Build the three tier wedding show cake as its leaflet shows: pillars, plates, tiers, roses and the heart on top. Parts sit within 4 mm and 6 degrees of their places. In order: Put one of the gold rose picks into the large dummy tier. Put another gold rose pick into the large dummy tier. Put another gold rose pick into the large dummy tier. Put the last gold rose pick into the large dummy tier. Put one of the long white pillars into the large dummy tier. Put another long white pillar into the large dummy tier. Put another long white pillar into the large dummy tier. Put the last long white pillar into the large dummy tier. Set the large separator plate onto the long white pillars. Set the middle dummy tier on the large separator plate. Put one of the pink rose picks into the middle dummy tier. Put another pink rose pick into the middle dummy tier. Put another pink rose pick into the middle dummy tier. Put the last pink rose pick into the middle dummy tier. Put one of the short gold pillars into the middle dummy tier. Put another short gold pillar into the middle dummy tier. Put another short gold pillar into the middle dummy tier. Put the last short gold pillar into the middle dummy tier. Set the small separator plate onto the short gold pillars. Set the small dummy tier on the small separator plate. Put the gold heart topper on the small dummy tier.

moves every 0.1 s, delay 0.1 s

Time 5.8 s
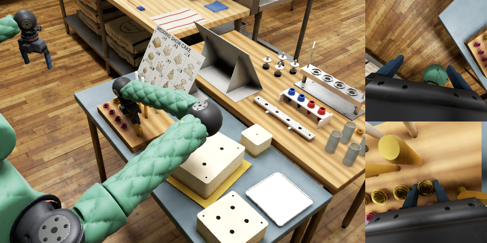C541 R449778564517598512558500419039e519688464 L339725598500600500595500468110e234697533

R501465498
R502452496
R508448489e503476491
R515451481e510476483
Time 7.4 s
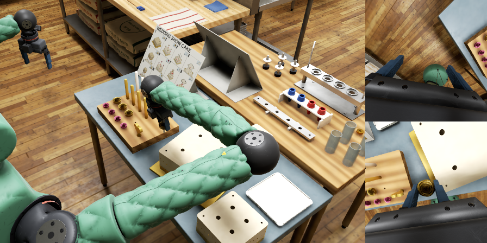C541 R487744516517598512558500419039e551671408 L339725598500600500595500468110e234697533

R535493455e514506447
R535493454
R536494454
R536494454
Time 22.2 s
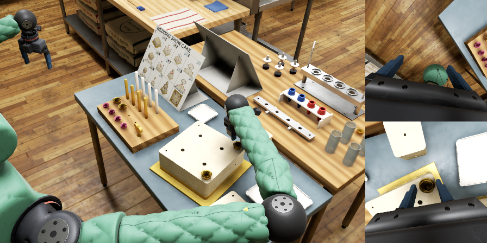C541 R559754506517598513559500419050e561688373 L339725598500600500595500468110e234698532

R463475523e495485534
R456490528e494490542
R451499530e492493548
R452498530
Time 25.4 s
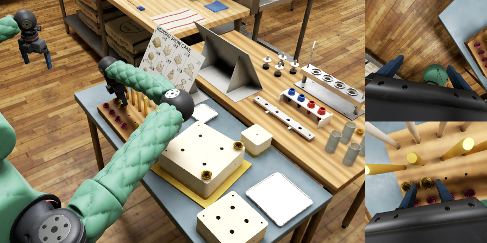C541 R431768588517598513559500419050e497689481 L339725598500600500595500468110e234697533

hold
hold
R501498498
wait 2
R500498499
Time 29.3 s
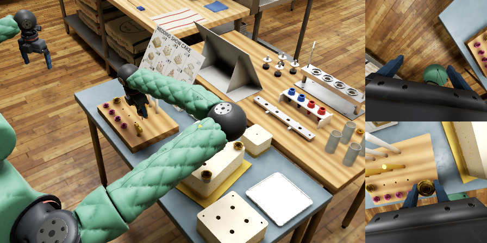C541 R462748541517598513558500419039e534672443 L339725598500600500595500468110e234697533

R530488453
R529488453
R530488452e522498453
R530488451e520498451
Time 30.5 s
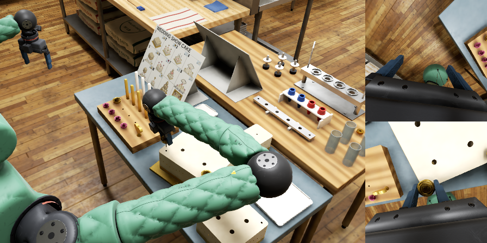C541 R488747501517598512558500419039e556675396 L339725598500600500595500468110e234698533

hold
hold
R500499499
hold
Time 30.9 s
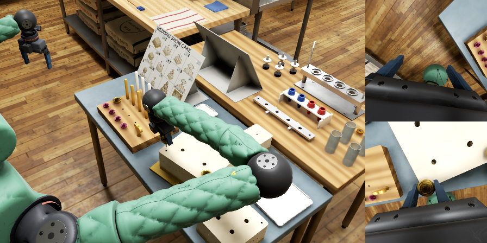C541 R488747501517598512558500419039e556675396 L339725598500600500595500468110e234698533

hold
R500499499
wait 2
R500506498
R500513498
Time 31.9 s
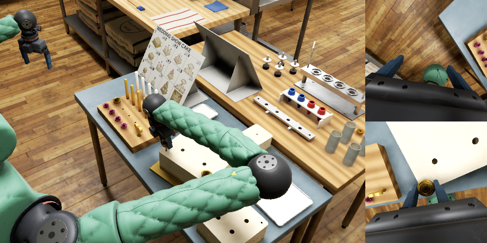C541 R487753501517598512558500419039e556678397 L339725598500600500595500468110e234698533

R500515499
R500512498
R500506498
hold
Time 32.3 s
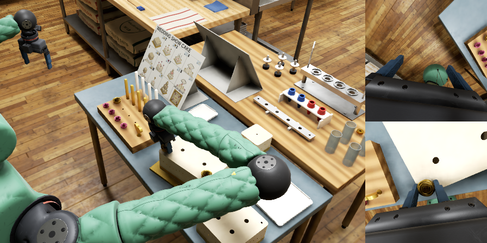C541 R487759501517598512558500419039e556680398 L339725598500600500595500468110e234697533

hold
R500500499500500500511
hold
hold
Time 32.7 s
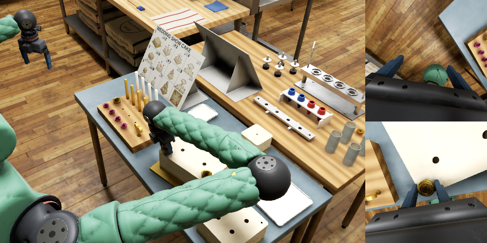C541 R487760501517598512558500419050e557681398 L339725598500600500595500468110e234697533

hold
R500492499
R500481499
R497470504
R490465514e492482517
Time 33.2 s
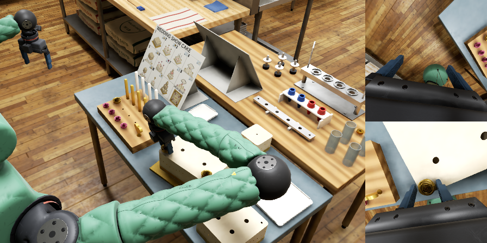C541 R487757501517598512558500419050e556680398 L339725598500600500595500468110e234697533

R482472527e486483535
R475487538e482492550
R472501543e480499556
R470505545e477502558
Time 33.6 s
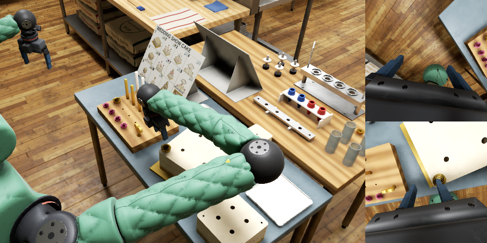C541 R481747511517598512558500419050e552673409 L339725598500600500595500468110e234698533

R471505544e475504556
R470505545e473505555
R470504545e472505552
R469504545e469507552
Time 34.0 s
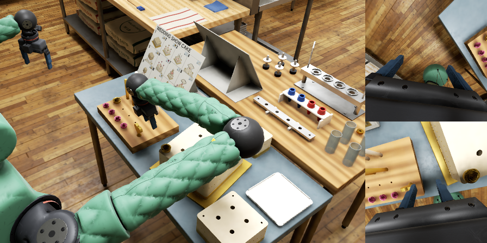C541 R469750530517598511558499418050e542673430 L339725598500600500595500468110e234697533

R470505544e468508549
R470505545
R470505546
R471505545
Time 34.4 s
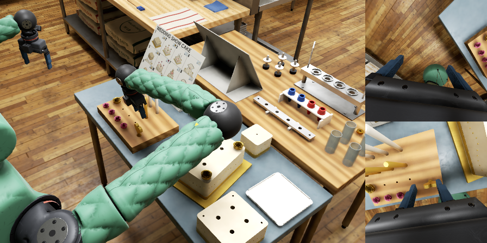C541 R454753552517598511558499419050e526676454 L339725598500600500595500468110e234697533

R471505544
R470504545
R470504545
R470505545
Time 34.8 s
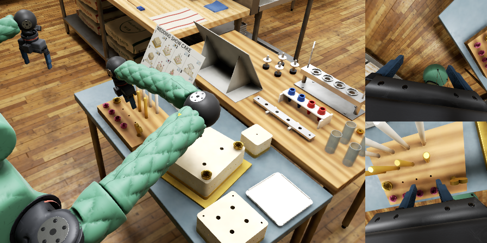C541 R442755571517598511558499419050e511680470 L339725598500600500595500468110e234697533

R470505545
R471504545
R472508543e449518534
R475515538e451520530
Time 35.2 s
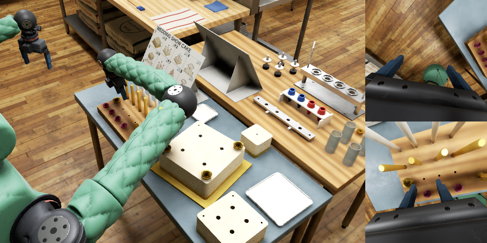C541 R431758587517598511558499419050e497684480 L339725598500600500595500468110e234697533

R481520529
R491522515
R498518505
R501508500
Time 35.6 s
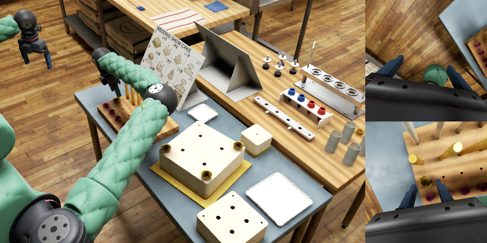C541 R423766600517598511558499419050e484690488 L339725598500600500595500468110e235697533

hold
hold
hold
hold
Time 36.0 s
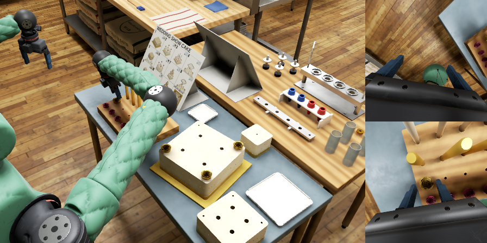C541 R423768600517598512558500419050e483691489 L339725598500600500595500468110e234697533

R501506499
R501513499
R500518498
R500517498
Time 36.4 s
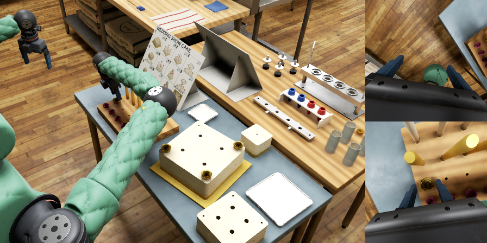C541 R423772600517598512558500419050e483694489 L339725598500600500595500468110e235697533

R500514498
R500509499
R500505499
hold
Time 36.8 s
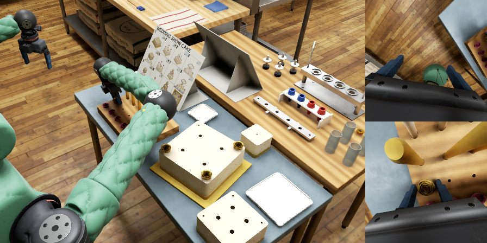C541 R423777600517598512558500419050e483696490 L339725598500600500595500468110e234697533

hold
R501498498501499500481
hold
R500498498500500500500
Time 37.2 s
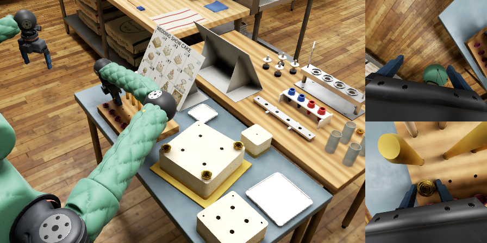C541 R423778600517598512559500419050e483697490 L339725598500600500595500468110e234697533

hold
R500498499
hold
R500496499
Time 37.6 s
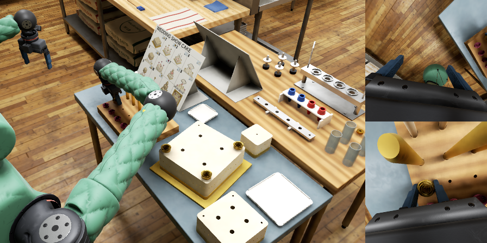C541 R423778600517598512559500419039e483697490 L339725598500600500595500468110e234697533

R500486498
R500473498
R501459498
R501448499
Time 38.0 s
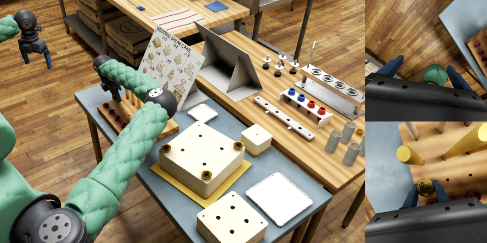C541 R423772600517598512559500419039e483694489 L339725598500600500595500468110e234697533

R503442497
R507442494
R516448489
R526454484
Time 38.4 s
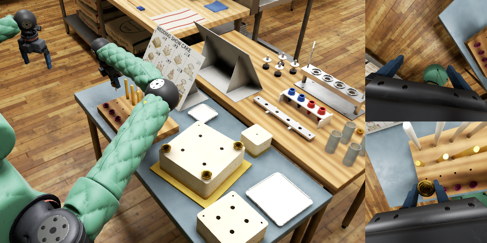C541 R425749599517598513559500419039e485683487 L339725598500600500595500468110e234697533

R536463477
R542474473
R547483470
R547490470
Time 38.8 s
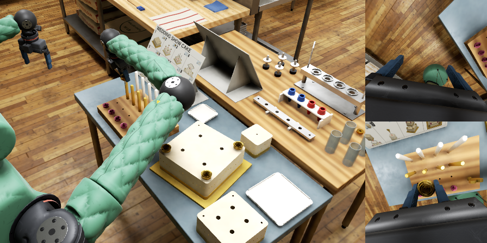C541 R440736590517598513559500419039e498674477 L339725598500600500595500468110e235697533

R548493469e534497473
R548493469
R548492469
R548493469
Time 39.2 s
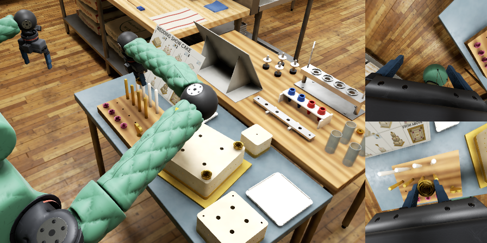C541 R459734578517598513559500419039e514671464 L339725598500600500595500468110e234697533

R548493469
R549493469
R548493469
R549493469e525501467
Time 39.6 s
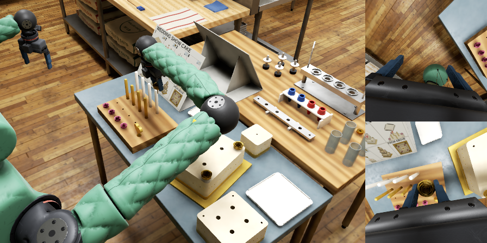C541 R482731564517598513559500419039e532671445 L339725598500600500595500468110e234697533

R548493469
R548492469
R547494469
R548496470
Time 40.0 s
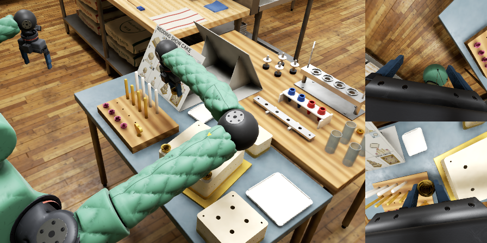C541 R499729554517598512559500419039e540671432 L339725598500600500595500468110e234697532

R547505470e518509469
R544515472e516512472
R533529478e513519481
R523539485e510523489
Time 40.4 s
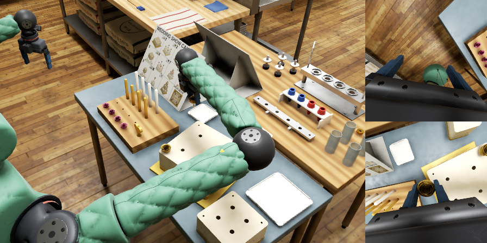C541 R517733542517598512559500419039e549673417 L339725598500600500595500468110e234697532

R512537492e505520499
R504528496
R501514498
R500504498
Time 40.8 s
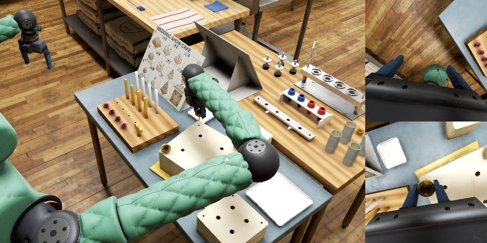C541 R522747540517598512559500419039e552680413 L339725598500600500595500468110e234698532

hold
hold
R500506499
R500513500
